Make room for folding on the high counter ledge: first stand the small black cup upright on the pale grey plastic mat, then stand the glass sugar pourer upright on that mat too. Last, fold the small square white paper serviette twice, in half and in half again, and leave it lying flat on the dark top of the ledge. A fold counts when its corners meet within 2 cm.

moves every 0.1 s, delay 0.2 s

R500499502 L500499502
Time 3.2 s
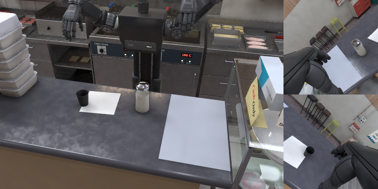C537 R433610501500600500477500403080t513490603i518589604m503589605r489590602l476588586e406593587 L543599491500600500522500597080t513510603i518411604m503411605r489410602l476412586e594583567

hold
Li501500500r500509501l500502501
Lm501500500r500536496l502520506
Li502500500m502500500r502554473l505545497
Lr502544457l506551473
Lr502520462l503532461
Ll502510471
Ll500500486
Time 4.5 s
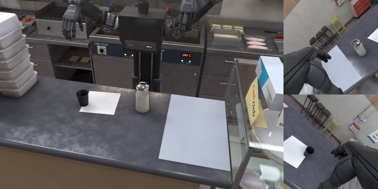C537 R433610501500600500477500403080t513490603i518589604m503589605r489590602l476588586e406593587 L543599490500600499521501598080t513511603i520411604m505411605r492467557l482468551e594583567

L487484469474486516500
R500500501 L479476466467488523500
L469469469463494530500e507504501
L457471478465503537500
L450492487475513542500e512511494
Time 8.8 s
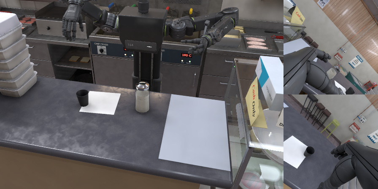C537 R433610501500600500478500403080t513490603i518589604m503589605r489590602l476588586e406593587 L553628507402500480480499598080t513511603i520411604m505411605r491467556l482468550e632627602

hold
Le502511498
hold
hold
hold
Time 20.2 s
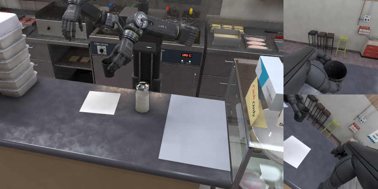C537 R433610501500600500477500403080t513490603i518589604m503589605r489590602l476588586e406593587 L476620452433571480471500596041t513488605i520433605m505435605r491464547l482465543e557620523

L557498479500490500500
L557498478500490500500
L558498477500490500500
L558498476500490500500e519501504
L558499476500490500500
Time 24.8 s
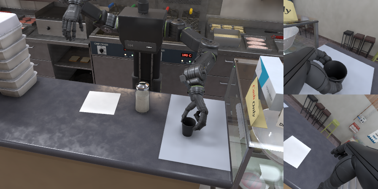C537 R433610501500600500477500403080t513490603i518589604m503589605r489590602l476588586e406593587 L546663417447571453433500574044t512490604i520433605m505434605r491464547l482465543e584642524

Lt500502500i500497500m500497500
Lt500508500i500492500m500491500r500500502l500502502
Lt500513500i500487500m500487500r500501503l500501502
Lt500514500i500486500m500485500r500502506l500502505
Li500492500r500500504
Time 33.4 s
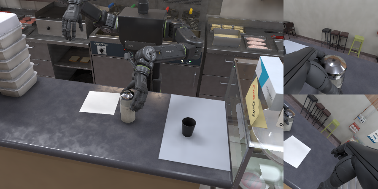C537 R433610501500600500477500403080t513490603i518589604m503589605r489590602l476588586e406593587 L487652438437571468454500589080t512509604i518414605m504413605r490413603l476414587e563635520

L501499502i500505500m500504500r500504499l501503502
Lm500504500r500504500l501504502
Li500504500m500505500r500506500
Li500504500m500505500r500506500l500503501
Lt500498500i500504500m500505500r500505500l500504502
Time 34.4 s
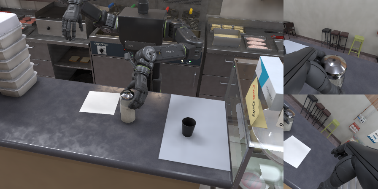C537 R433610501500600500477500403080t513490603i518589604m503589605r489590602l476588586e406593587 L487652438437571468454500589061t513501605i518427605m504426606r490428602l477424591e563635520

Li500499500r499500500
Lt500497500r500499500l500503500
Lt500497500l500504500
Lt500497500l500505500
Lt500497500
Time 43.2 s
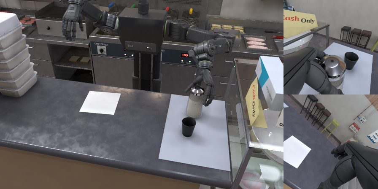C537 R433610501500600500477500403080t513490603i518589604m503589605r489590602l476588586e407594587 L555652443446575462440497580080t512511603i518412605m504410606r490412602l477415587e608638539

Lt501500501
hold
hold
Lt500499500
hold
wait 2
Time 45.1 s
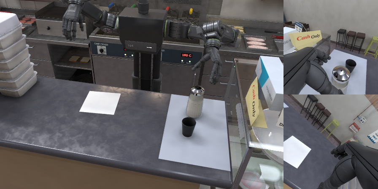C537 R433610501500600500478500403080t513490603i518589604m503589605r489590602l476588586e406593587 L560630455443575466449499586080t513510603i518411604m504410605r490410602l477413586e613632546

hold
hold
hold
hold
hold
Li499500500m500502500
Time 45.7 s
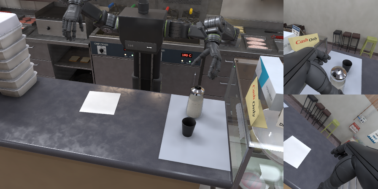C537 R433610501500600500477500403080t513490603i518589604m503589605r489590602l476588586e406593587 L560628456442575468451500587080t513510603i518411604m504410605r490410602l477413586e614632546

Li498500500m499516498r500507501l500501501
Li496500499m500541486r500535496l501519506
Li496500499m501548466r501554473l504545497
Lm502533461r502544456l506552474
Lr502521462l504533461
Lr500502480l501510469
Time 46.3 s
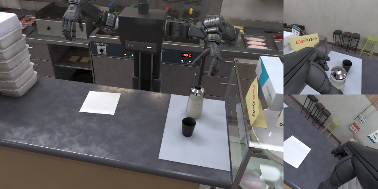C537 R433610501500600500477500403080t513490603i518589604m503589605r489590602l476588586e406593587 L560628456442575468451500587062t513510603i514414605m504458582r491457588l479447589e614632546

Lm500501496r500500493l500500487
Lr500500496l500499496
Ll500499497
Ri499500500m500493500r500498500
Ri497500500m500475495r500479500l501492504
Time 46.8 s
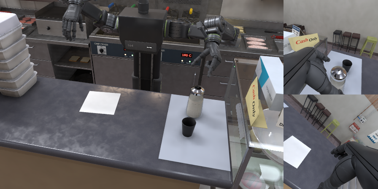C537 R433610501500600500477500403080t513490603i518589604m503589605r489590602l476588586e406593587 L560628456442575468451500587059t513510603i513415605m505464562r491466556l482467551e614632546

Ri496500500m501455478r501454487l503466504 Ll501500500
Ri496500500m502457461r502450465l506448486
Rm501475464r502468455l505457464
Rm500492480r501490469l503479463
Rm500499493r501499487l501497479
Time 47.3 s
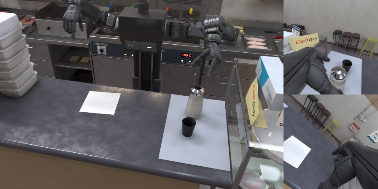C537 R433610501500600500477500403061t513490603i513589604m505537566r491534563l482533565e406593587 L560628456442575468451500587059t513510603i513414605m505464562r492466556l482467550e614632546

Rr500500496l500500494
hold
R499500501t500502501i500493502l500501497 L497499502t500492501i500503500
R500505496499500499500t500508501i500487501e502499497 L488499502501503499500t500486501i500509500
R500510489499500497500t500511501i500485501 L476500503502506497500t500484501i500511500
R500517481499499496500t500512501i500489500 L461500504502510495500t500486500
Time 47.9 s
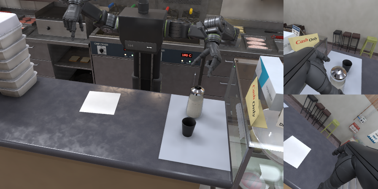C537 R433610501500600500477500403058t513490604i513585605m505537563r492534556l482533551e406593587 L560628456442575468452500587053t513506604i513417606m505464562r492466556l482467550e613632546

R500522475499499494500i500489500 L449500504503513493500t500486500i500508499
R500527472499499494500i500488500 L442500503503515492500t500487500i499512500e471488476
R501529471498499494500t500503498i500489500 L440500503503515491500t500496500i499512500e468482477
R501530472498499494500t500507499i500495500 L440501503503515492500t500498500i500505500
R502530473498499494500t500510500i500497500 L441503504503514492500t500499500i500504500
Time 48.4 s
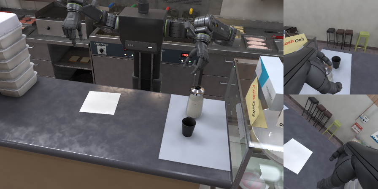C537 R434618492506600499478500402034t513504605i513564606m505537563r492534556l482533550e407597581 L543629458444580479466500594022t513484604i513434605m505464562r492466556l482467550e604628538

R502531474498499494500t500511500 L441506504502514492500t500498500e462488478
R503532474498499494500t500503500i500495499 L441509502501513492500i500503500e461485481
R502533474498499494500t501513498i502484496m501500498r500500498l500500499 L441513500501512492500t501488498i502514497m500500498r500500498l500500498e460485483
R502534474498498495500t500503500i499500500m501500500r500500499l500499500 L442516499501512493500t500499500i500502500m500499500r500500499l500500499
R502533474498498495500t500509499i500495499m500500499 L444521497501511493500t499501500i499498500m500500501r500500501l500500501
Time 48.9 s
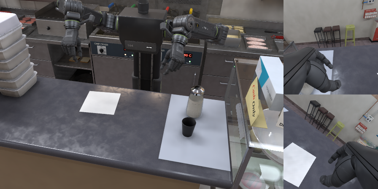C537 R435632479515599497480500402017t513516604i513555604m505537562r492534555l482533550e408605573 L516632459452588494486500599015t513481604i513443605m505464562r492466555l482467550e589622530

R504533475498498495500t499498501i499509502m500500501r500500501l500500501 L445526495500510494500t499504501r500500501l500500501
R504532476499499495500 L447530493500509494500
R504533477499499495500 L449533493500509494500e454508486
R504534478499499495500 L451536492499509495500i500499500
R505535479498499496500 L454538492499508495500
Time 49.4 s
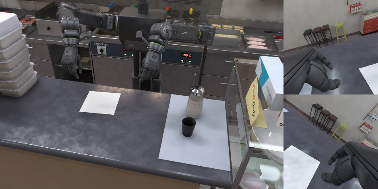C537 R436644469522598496483500402015t513520605i513559605m505537562r492534555l482533550e410613565 L496641457460591501500499600016t513481604i513441605m505464563r492466556l482467550e571623524

R505535480498499496500 L457540492499507495500
R505535480499499496500 L460540493499506496500
R505533483499499496500 L465537492499505496500
R505530486499499497500 L470533493499504497500
R504523490499499498500 L478526495
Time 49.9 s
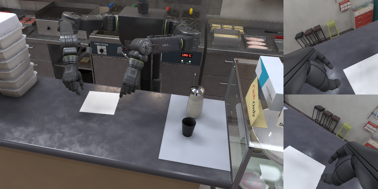C537 R437659459528596496484500401017t513519605i513560606m505537562r492534556l482533550e414623558 L478657454467594505510499599016t513481605i513440605m505464563r492466556l482467550e554629521

R504516493 L484519497498502499500
R503508497 L492511500
L497505501
hold
hold
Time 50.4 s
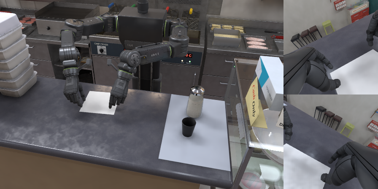C537 R439667455530595496486500401017t513519605i513560606m505537562r492534556l482533550e417628555 L470666451470595505514500599016t513481605i513440605m505464563r492466556l482467550e546633521

hold
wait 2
R501499503 L502500501
R502498504 L503500501
hold
hold
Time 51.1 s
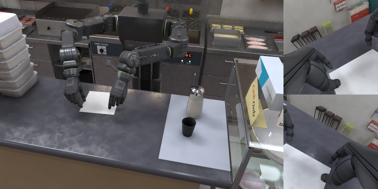C537 R439667455530595496485500401017t513519605i513560606m506537562r492534556l482533550e416627555 L470667451469595504514500599016t513481605i513440605m505464563r492466556l482467550e546633521

L502499502
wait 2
R501503502 L501503501
R502507503 L501507501
R502510503 L501510501
R501511503 L501511501
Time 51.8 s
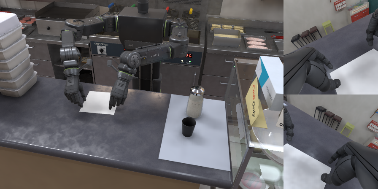C537 R439667455530595496486500401017t513519605i513560606m505537562r492534556l482533550e416628555 L470667451469595504514500599016t513481605i513440605m505464563r492466556l482467550e546634521

R500509503 L501509501
R500507503 L501507501
hold
hold
hold
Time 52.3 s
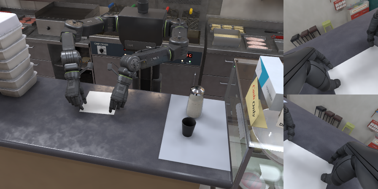C537 R439671456530595496486500401017t513519605i513560606m505537562r492534556l482533550e415629555 L470671451469595504514500599016t513481605i513440605m505464563r492466556l482467550e547635520

hold
R501500502 L502501502
R501501502 L502502501
hold
hold
hold
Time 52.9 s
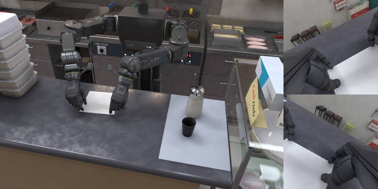C537 R439672456530595496486500401017t513519605i513560606m506537562r492534556l482533550e415629555 L470672450469595504514500599016t513481605i513440605m505464563r492466556l482467550e547636520

hold
R501500503 L501500502
R501501503 L501501502
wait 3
R501500502
hold
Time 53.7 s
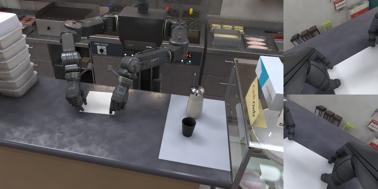C537 R439672456530595495485500401016t513519605i513560606m506537562r492534556l482533550e415629556 L470673450469595504514500599016t513481604i513440605m505464563r492466556l482467550e547636520

hold
Rt500505500i500496500 Lt500497500i500502500
Rt500507500i500494500 Lt500495500i500504500
R502501501i500494500
R502501501t500506500i500494500 Lt500495500i500504500
Rt499506500i500494500 Lt500496500i500504500
Rt500506500i501494500 Lt499496500i500504500
Rt500507499i501493499 Lt499495500i500504500
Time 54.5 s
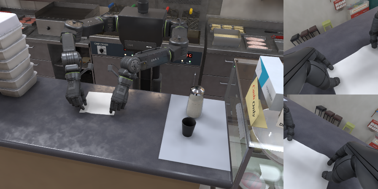C537 R439672456530595496485500401005t513526605i513551606m506537562r492534556l482533550e415630556 L470672451469595504514500599008t513476605i513445605m505464563r492466556l482467550e547636520

Rt500507499i501493499 Lt499495500i500504500
Rt499507499 Lt499494500i500505500
Ri500496500 Lt499494499i500505500
Rt499505500i500496500 Lt499494499i500505500
Rt499506500 Lt500494500i501505500
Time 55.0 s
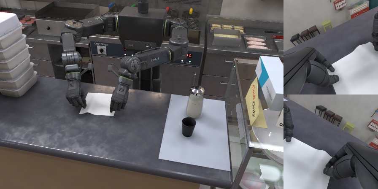C537 R439672456530595496486500401000t513533605i514544605m505537562r492534556l482533550e415630555 L470672451469595504514500599001t513471605i513451605m505464563r492466556l482467550e546636520

Rt499507499i501495498 Lt500496500i501505500
Rt500507497i501494498l501500499 Lt500495500i501505499
Rt500513496i502488496m500500497r500500498l501500498 Lt500493499i501506498
Rt500515495i502488495 Lt500494498
Rr500500497l501500498 Lt500489496i501509497m500500498r500500498l500500498
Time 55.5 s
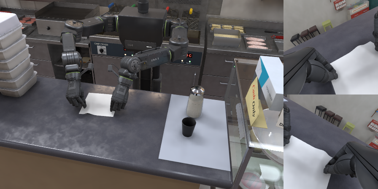C537 R439672456530595495486500401000t513534606i514542605m506537562r492534555l482533550e415630555 L470672451469595504514500599000t513466606i514457605m505464563r492466556l482467550e546636520

Rm500500497l501500498 Lt500487496i501511496m500500497l501500498
Rr500500498l500500498 Lt500486496i502511496r500500497l501500498
Rt501514495m500500497r500500498l500500498 Lm500500497l501500498
R500501501m500500497r500500498l500500498 Lm500500497r500500498
Rr500500498 Li501511495r500500498l500500498
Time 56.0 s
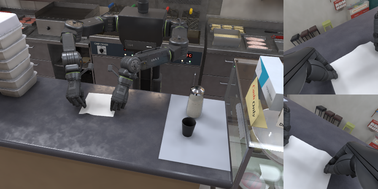C537 R439672456530595495486500401000t513535606i514542605m506537558r492534552l483533547e415630555 L470672451469595504514500599000t513465606i514458605m505464560r492466553l482467548e546636520

Rm500500498r500500498l500500498 Lt501486495m500500497r500500498l500500498
Rm500500498r500500498 Li501512495r500500498
Rr500501498l500501499 Lm500500497r500500498l500499498
Rm500501498l500501499 Lr500499498
Lm500499498l500499498
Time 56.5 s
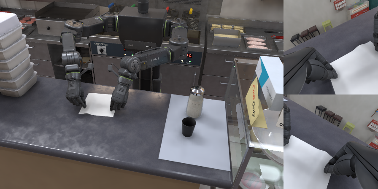C537 R439672456530595495486500401000t513535606i514543605m506537553r492534548l482534544e415630555 L470672451469595504514500599000t513464605i514457606m505464555r492467549l482466545e546636520

Rr500501499l500501499 Lr500499499
Lr500499499l500499499
hold
Rr499501499
Lr499499499
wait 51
R500497498 L500498500501500500500
R500494496501500500500 L499495499
L499495499501500500500t501487496
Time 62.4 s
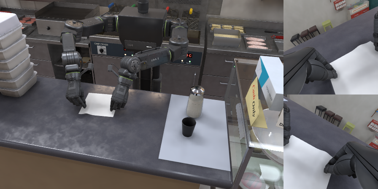C537 R439672456530595496485500401000t513535605i514543605m506538552r491536547l482535543e415630555 L470672450469595505514500599000t512464605i514457606m505463553r491464547l482465543e546636520

R501495500
L501497502
hold
Rt501507497i501493498m500499502r500500502l501500501 Lt500499499i500501500m500500502r500500502l501501502
Rm500499504r500499503l501499502 Lm500501505r500501504l501501504
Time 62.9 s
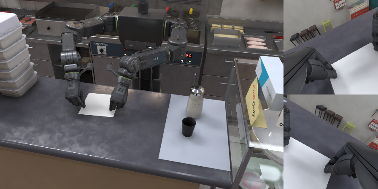C537 R439671455530595496486501401000t512536605i514543605m506538552r491536547l482535543e417629555 L470671450470595505514499599000t512464606i514457606m505463553r491464547l482465543e545636521

Ri501493498r500499503l501499503 Lm500500505r500501505l501501504
Rt500501499i500499499m500500504r500499502l501499503 L501499501501500500500t501503500i500498501m500500504
R501499501501500499500t500489500i499512501m500500505r500499504l500499503 Lt501513500i499488501m500500504r501501503l500501503
Rt500480500i498521501m500500505r500499504l500499503 Lt501518499i499480500m500500504r501501503
R501499502t500481499i498522500m500500504r500500503l500500503 L501499502t500518499i499481499m500500503l500501502
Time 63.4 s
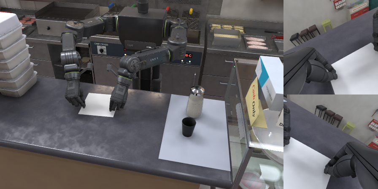C537 R439671455531595497486502401000t512530605i514547606m506537559r491534552l482533547e417629554 L470671450470595506514498599002t513472605i513451607m505463560r492466553l482467548e544636521

Rr500500502 Lr500500502
Ri500507498r500500502 Ll500500501
R501501502l500500501 L501502502
R501503502 L501504502
R501505502 L501505502
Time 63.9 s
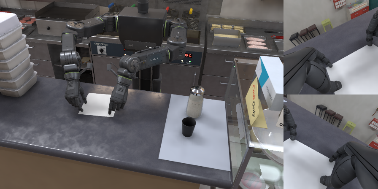C537 R439671455531595497486502401025t512513604i512565605m506537562r491534555l482533550e417630554 L470671450470595506514498599025t512486604i513435605m505463562r492466556l482467550e544636521

R501505502 L502505502
hold
R501502502
hold
L501502501
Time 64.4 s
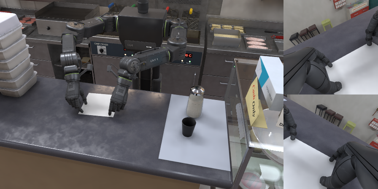C537 R439672455531595497486502401026t512513604i512566605m506537562r491534556l482533550e417631554 L470673450469595506514498599026t512487604i513434605m505463562r492466556l482467550e545636521

Ri500499501 Li499501500
hold
Rt500505500i500495500 Lt500496500i499505500
Rt501505500 L501502501501500499500t500494500i500505500r500500499
Rt501513499i501487498m500500498r500500498l500500498 Lt501487498i501513498m500500498r500500498l500500498
R502501502501500500500t502519495i503480495m500500497 Lt502480495i502521495m500500497r500500497
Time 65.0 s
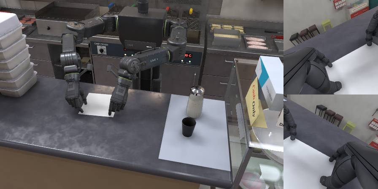C537 R439672455531595497486501401020t513517604i513563605m506537562r491534556l482533550e417631554 L470673449470595506514499599020t513483604i513436605m505463562r492466555l482467550e544637521

Rt502521494i503479494r500500497 L501502502501500500500t502480494i502522494l501500498
Rt499492502i499508502m500500502r500500501l500500501 Lt499508502i499492502m500500502r500500502l500500502
Li498485504m500500502r500500502l500500502
hold
Ri499508501l500500501 Lt499510501i499490501m500500501
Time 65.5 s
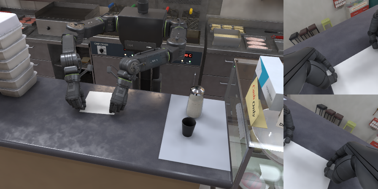C537 R439673455531595498486502401009t513524604i514555604m506537562r491534554l482533549e417631554 L470673449470595507514498599007t513475603i514447604m505463562r492466555l482467550e544637521

Rt500498500i499504500 Lt499507500i499492501
Ri499504500 Lt500505500i499493501
Lt500501500i499494501
R500501501 L501502501t500498500i499494501
Lt500497500
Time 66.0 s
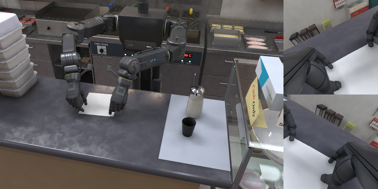C537 R439672455531595498486502401019t512518605i513561605m506537562r491534555l482533550e418631554 L470673450470595506514498599021t512485604i513439605m505463562r492466555l482467550e544637521

hold
hold
Ri499502501
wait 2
Rt500502500i499499500 Lt500498500i499498501
Rt500506500i500493500 Lt500495500i499504500
Li500505500
Rt500505500i500493500 Lt500495500i500507500
Rt500505500i501491499 Lt500496500
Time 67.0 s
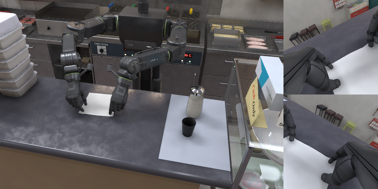C537 R439672455531595497486502401013t513522605i513558606m506537562r491534555l482533550e418631554 L470672449470595506514498599014t512479604i513441606m505463562r492466555l482467550e544637521

Rt500504500i501491499 Lt500496500i500507500
Rt500505500i501492500 Lt500496500i500508499
Rt500505500i500494500 Lt500496500i501509499
Rt500505500i501494500 Lt500496500i501508499
Rt500505500i501492499 Lt500496500i501506500
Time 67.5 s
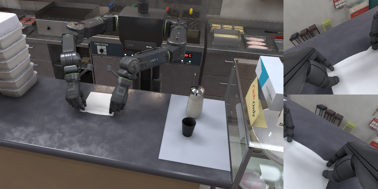C537 R439672455531595497486502401001t513529605i513549606m506537562r491534555l482533550e417631554 L470672449470595506514498599004t513473605i513449606m505463562r492466555l482467550e544637521

Rt500505500 Lt500496500i500506500
Rt500506499i501494498 L500502502t500495500i500505500
Rt500507500 L500502502501500500500t500495500i501507499
Lt500495500i501507498
R501502501501500500500t499508499 Lt500494500
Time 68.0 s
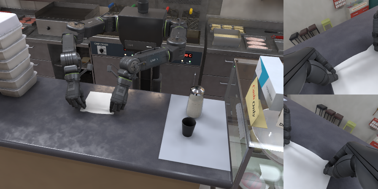C537 R439672455531595498486502401000t513533606i515542605m506537562r491534555l482533550e418631554 L470673450470595507514498599000t513468605i514457606m505463562r492466555l482467550e544637521

Rt500507498 Lt500494500
R500502500 Lt500493499i500502500
Rt500509498i500498499 Lt500492497i501507498m500500499
Rt501513496i501493497m500499499r500500499l500500499 Lt501486495i503513495m500500497r500500498l500500498
Rt501517494i502488495m500500497r500500497l501500498 Lt501485494i503514494
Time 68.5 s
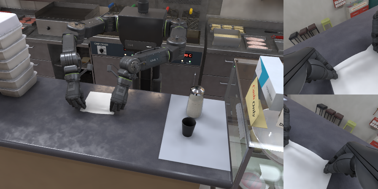C537 R439672455531595498486503401000t513536606i514545606m506537562r491534555l482533550e418631553 L470672450470595507514497599000t513466606i514458605m505463562r492466555l482467550e543637521

L500502500t501485495m500500497r500500497l501500498
Rm500500497l501500498 Lm500500497l501500498
Rm500500497r500500498l500500498 Lr500500498
Rr500500498l500500498 Lm500500497r500500498l500500498
Rm500500497r500500498l500500498 Lr500500498l500500498
R501499501499500501500r500500498l500500498 L501500500m500500498r500500498
